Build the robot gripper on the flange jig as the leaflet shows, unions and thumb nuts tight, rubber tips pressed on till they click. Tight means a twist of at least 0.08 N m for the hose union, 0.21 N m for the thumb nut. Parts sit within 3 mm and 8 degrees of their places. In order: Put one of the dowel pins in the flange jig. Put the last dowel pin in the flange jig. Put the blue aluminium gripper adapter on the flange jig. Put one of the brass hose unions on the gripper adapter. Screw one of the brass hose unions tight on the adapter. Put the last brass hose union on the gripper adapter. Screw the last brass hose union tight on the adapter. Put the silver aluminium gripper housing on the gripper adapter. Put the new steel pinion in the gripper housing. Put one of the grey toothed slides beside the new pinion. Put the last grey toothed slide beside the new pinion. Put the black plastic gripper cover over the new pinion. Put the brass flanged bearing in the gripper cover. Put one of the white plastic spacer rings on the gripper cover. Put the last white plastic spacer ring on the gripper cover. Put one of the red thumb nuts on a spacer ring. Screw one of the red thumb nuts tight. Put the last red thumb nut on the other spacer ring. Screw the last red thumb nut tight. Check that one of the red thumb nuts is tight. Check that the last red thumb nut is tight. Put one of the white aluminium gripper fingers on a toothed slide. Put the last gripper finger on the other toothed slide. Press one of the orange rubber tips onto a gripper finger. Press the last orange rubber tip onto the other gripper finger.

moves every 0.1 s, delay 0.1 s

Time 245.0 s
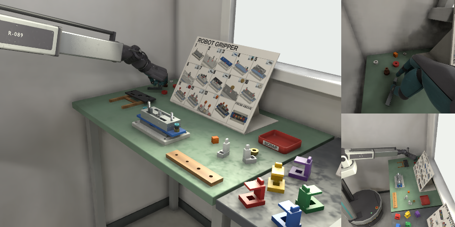C522 R491625649500585553600501499011t515527622i515568623m506537587r492531578l482532570e449577600

hold
Rt500503500i500497500
Rt500506500i500494499
Ri500494499
Rt500505500i500497500
Rt500505500i500501500
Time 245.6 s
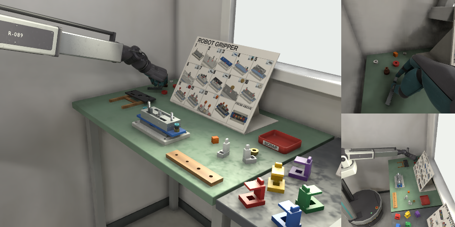C522 R491625649500585553600501499002t515533622i516563622m506537587r492531578l482532570e449577600

Rt500504500i500501500
Rt500504500i500497500
Rt500500499i500498500
Rt500502499i499504500
Rt501506498i500499500m500499499r500500498l501500500
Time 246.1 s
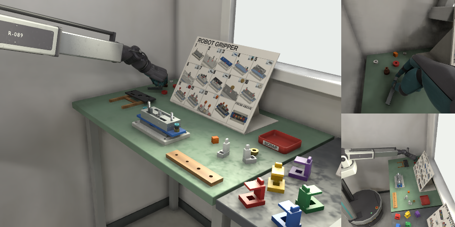C522 R491625649500585553600501499000t515536622i516563622m506537587r492531578l482532570e449577600

Rt501511497i501494499m500498496r500499496l501499497
Rt501513496i501489498l501499496
Rm500498496r500499496l502499496
Rt501513495i502489497m500498496r500499496l502500496
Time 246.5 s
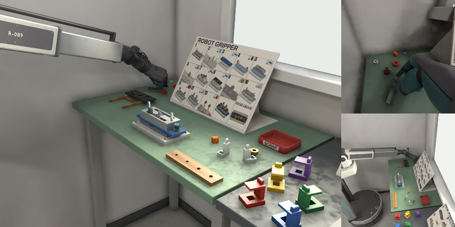C522 R491625649500585553600501499000t515539622i516563622m506535584r492530575l483531566e449577600

R500495500m500498496r500499496l501500496
R500489500m500498496r500499496l501499496
R501485501501500499500m501499496r500499496l500499496
R501485501i501489498m501499496r500499496l500500496
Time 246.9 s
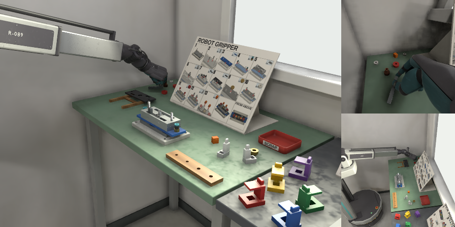C522 R491621649501585553600500499000t515539622i516563622m506534580r492529570l484530561e448574600

R500490500m500499496r500499496
Rm500499496r500500496l500501498
Rm500499496r500500496
Rt502513495m500499496
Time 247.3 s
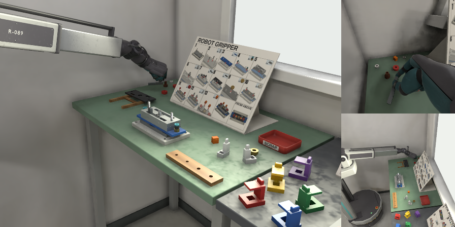C522 R491619649501585553600500499000t515539622i516563622m507533576r492528566l483531557e448572600

R501498499m500499496r500500497
R502489494499501501500
R502480485499502501500m500500497
R504479470499505501500
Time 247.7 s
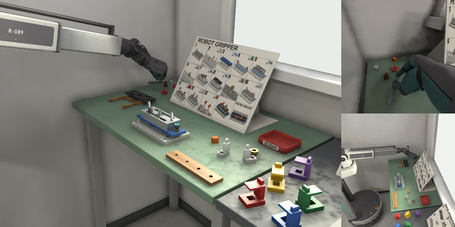C522 R491614646501585553600500497000t515539622i516563622m507532572r492528564l483531556e448568598

R506482455498508502500
R507488446497510503500
R506493442497511503500
R506494439497513504500
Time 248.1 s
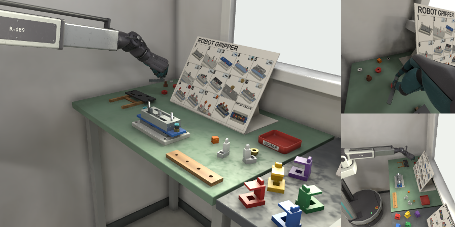C522 R494608621506587549598504482000t515539622i516563622m507532571r492528564l483531556e447561582

R505494440496514504500
R507493439496516504500
R507493440496516505500
R507493438496516506500
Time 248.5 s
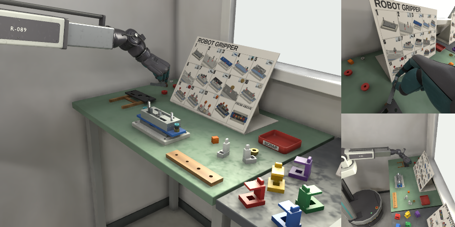C522 R496606598510589544592508462000t515539622i516563622m507532571r492528564l483531556e447555566

R507493438497517506500
R507494439497517506500
R506494440497516506500
R506493440497516505500t503513495m500500499
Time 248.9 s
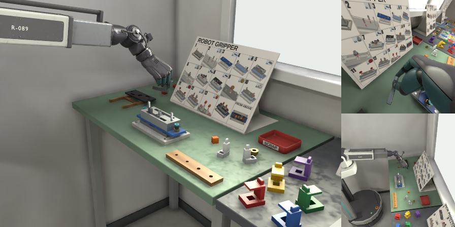C522 R498603572512591539580514441000t515539622i516563622m507532571r492528564l483531556e449550550

R507492440498515505500
R508494441499514505500
R508496441499513505500
R506499446498511504500
